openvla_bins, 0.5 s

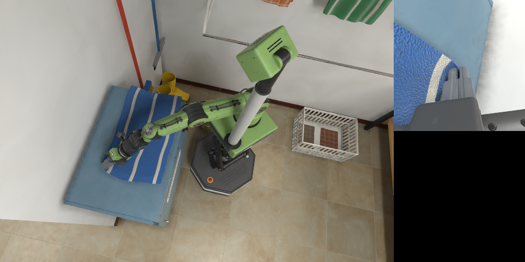R -416 157 1134, -77 52 36, -47 -9 -88, 3. Camera 2282, 6 -37 -93

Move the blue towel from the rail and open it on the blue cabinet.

119 129 121 128 128 128 60
